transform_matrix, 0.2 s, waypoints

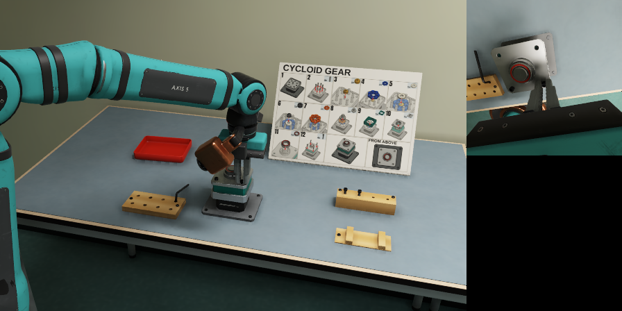R 505 -421 112, 0 1 -100, -6 -100 -1, 8. Camera -499 -557 749, 86 14 -49, 15 -99 -1
matrix: 0.998 -0.065 -0.003 0.505 -0.065 -0.998 0.007 -0.421 -0.003 -0.007 -1.000 0.112; gripper: 0.008

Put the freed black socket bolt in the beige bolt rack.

matrix: 0.871 0.491 0.000 0.505 0.491 -0.871 0.000 -0.421 -0.001 0.000 -1.000 0.113; gripper: 0.000
